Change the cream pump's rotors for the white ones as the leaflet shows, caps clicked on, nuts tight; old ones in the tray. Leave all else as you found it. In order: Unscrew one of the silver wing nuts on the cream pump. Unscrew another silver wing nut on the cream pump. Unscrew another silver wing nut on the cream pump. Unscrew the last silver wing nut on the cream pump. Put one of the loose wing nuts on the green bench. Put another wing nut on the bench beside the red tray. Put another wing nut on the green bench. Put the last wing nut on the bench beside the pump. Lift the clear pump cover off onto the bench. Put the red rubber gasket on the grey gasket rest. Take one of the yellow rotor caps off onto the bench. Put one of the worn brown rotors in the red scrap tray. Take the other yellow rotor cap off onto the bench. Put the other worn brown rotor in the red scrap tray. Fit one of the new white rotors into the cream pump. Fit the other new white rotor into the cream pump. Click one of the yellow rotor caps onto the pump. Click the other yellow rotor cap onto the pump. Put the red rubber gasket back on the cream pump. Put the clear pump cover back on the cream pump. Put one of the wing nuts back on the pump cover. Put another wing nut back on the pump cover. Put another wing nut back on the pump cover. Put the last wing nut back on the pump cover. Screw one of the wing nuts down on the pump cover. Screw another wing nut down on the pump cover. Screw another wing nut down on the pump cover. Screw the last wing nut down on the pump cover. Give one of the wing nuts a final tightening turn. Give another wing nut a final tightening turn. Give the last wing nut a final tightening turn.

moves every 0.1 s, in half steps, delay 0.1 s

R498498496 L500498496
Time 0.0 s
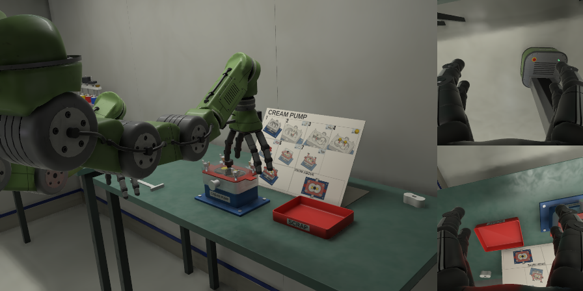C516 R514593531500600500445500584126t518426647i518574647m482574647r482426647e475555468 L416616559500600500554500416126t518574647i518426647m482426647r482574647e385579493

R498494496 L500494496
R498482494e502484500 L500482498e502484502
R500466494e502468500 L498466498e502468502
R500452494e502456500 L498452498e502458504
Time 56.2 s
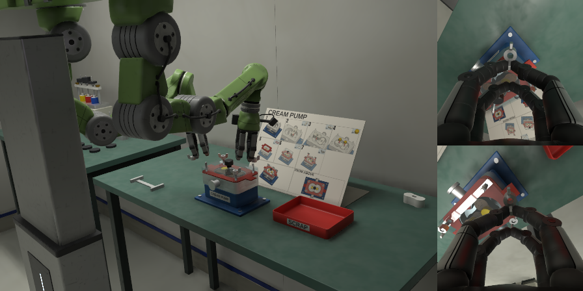C516 R512604574483598500506501400000t518495647i518509647m482506645r482495645e478554513 L475607603518598499506500600000t519506646i518491646m482494645r482504645e401571566

R506558426496524500500 L440586509500510502500e456516472
R507582442498518500500e476538461 L454596509500508502500e479504485
R505594454498514500500 L462598508500508502500
R502596460500512500500e489520485 L464592506502506500500e477526479
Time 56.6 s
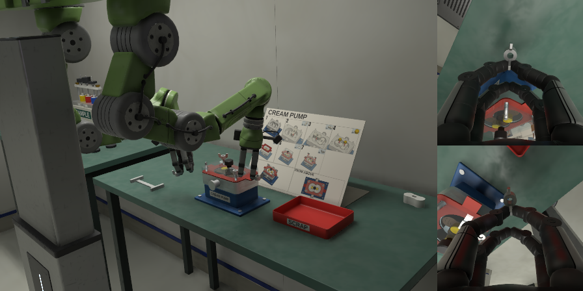C516 R513615558483598502488500401000t518495647i518509647m482506645r482495645e472561501 L461624605517598497515501599000t519506646i518491646m482494645r482504645e391574560

R500594464500512500500 L472574502
R498588466500512498500 L484554499502502498500
R499570476 L492538498
R499554484500504498500 L498528498t500489495i500516493m500514493r500485493
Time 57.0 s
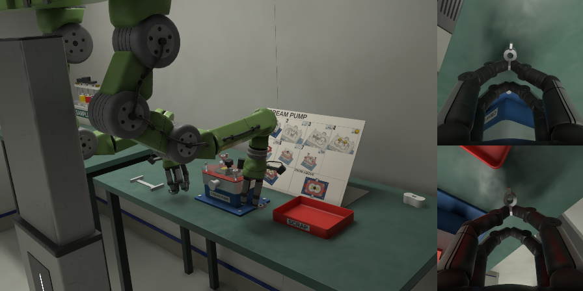C516 R514635551482598503479499402000t518495647i518509647m482506645r482495645e469566497 L456641606517598496518500598000t519506646i518491646m482494645r482504645e388578557

R500540494 L500514500t500496499i500506498m500505498r500495498
R498528498t500512495i500482492m500486493r500514493 Lt500501500i500499500m500499500r500501500
R496514498t500504499i500494498m500495498r500505498 Lt500501500i500499500m500499500
R498504498t500499500i500501500m500501500r500499500 Lt500502500i500499500m500499500r500502500
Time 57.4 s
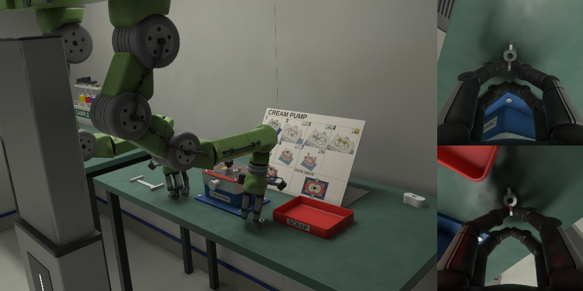C516 R514645549483598503477499403000t518495647i518509647m482506645r482495645e468570496 L456644606518598497518500598001t519507647i518490647m482492646r482506646e387579557

R498500498i500501500m500501500r500499500 Lt500502500i500498500m500498500r500502500
Rt500498500i500501500m500502500r500498500 Lt500507500i500495500m500495500r500506500
Rt500498500i500502500m500502500r500498500 Lt500509499i500491499m500491500r500510500
Rt500493499i500505499m500505500r500495500 Lt500508500i500494500
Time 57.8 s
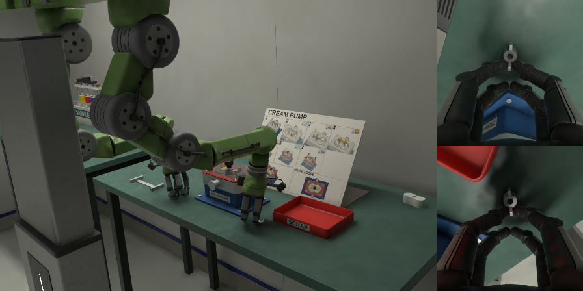C516 R514645549483599503477499403003t518493647i518511647m482508646r482493646e468570496 L456644606518598497518500598006t519510647i518488647m482490646r482508646e387579556

Rt500490499i500509499m500509500r500491500 Li500497500
Ri500506500m500508501r500491501
Ri500503500 Lr500502500
hold
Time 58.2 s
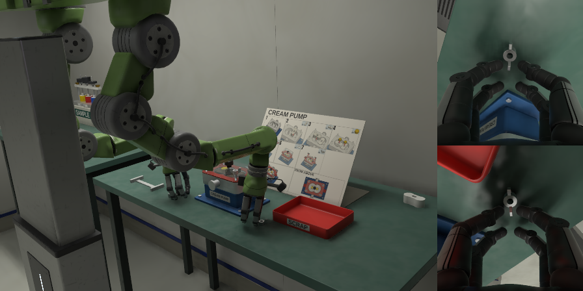C516 R514645549483599503477499403019t518483646i518518647m482515646r482485646e468570496 L456644606518598497518500598020t519518647i518482646m482483646r482517646e387579556

hold
Rm500501500r500499500
L498492498
L498482498
R498492498 L498472498
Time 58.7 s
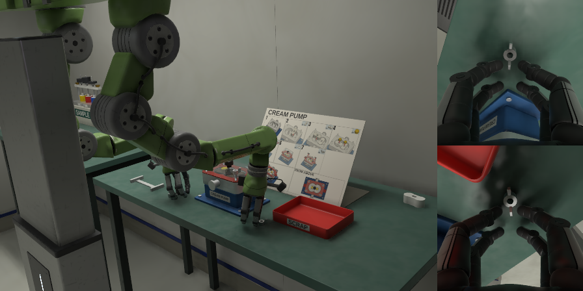C516 R514645549483599503477499403020t518482646i518518647m482518647r482482647e468570496 L456643606518598497518500598020t519518647i518482646m482483646r482518646e387578556

R498482498 L500466498t500501500i500499501m500498501r500501501
R500472498 L510458499i500499501
R498466498t500499500i500501500m500501500r500499500 L518450501i500499500
R496456504 L530432504500502500500
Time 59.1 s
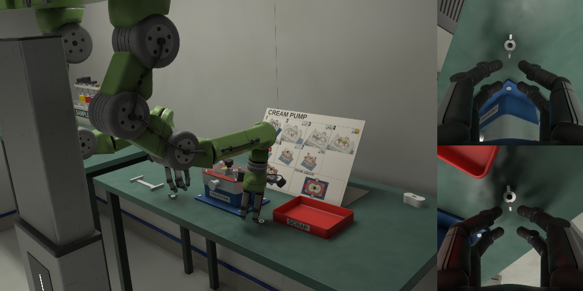C516 R514641549483599503477499403020t518482646i518518647m482518647r482482647e468569496 L457635606518598497518500598022t519519647i518481647m482481647r482519647e388577557

R493446510 L536416506
R489430517e500492504 L542408508500502502500
R485412521 L550408507
R481400525 L565418508500504500500
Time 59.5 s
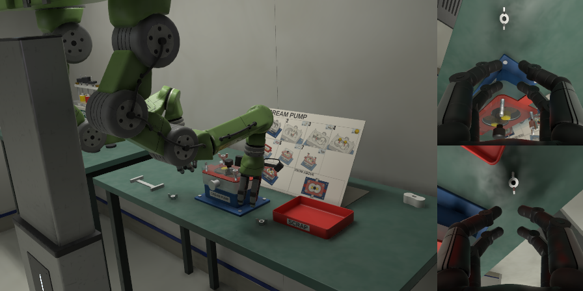C516 R512625552484599504477500403022t518481646i518519647m482519647r482481647e467566496 L467615608517598497520499598022t519519647i518481647m482481647r482519647e397572564

R478396529500502502500 L579432512
R470406546 L593448513498504500500
R461426562 L599464513498506500500
R454458575 L599482513
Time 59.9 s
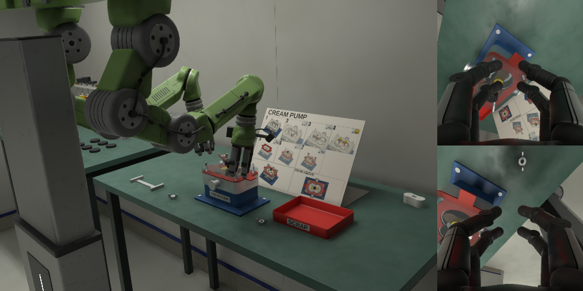C516 R507608560484599504476500403022t518481646i518519647m482519647r482481647e468560498 L484605610517599496522500597022t519519647i518481647m482481647r482519647e409567572

R452486577500502500500 L593498513502504498500
R459502562 L571504508
R470506544500502502500 L546506505
R481504521 L522504501500502496500
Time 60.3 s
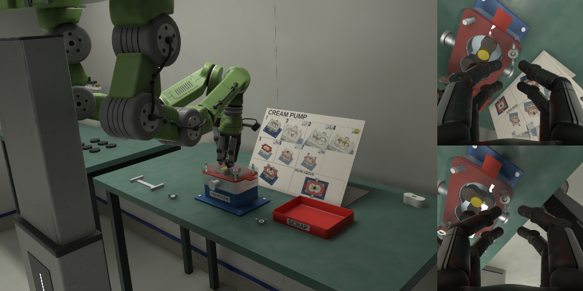C516 R498605575484599503475499403022t518481646i518519647m482519647r482481647e470558506 L502604613516599496525500597022t519519647i518481647m482481647r482519647e425563579

hold
hold
hold
hold
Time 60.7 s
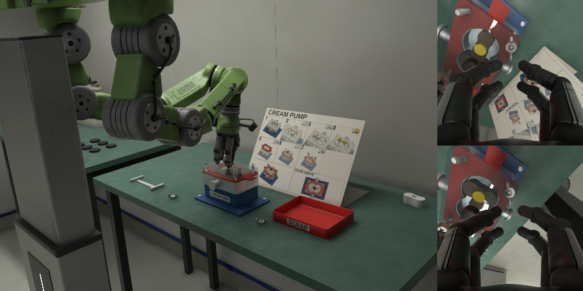C516 R497605576483599504475499403022t518481646i518519647m482519647r482481647e471559508 L504604613517598495526500597022t519519647i518481647m482481647r482519647e427563579

hold
R502500500 L500500502
hold
L498500500
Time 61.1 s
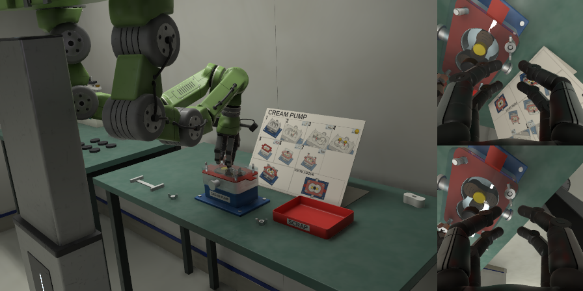C516 R497605577483598504475499403022t518481646i518519647m482519647r482481647e471559508 L504605613517598495526500597022t519519647i518481647m482481647r482519647e427563580

R498498498
hold
hold
R498510496502492500500 L498510498500496502500
R496520494502484500500 L498520496
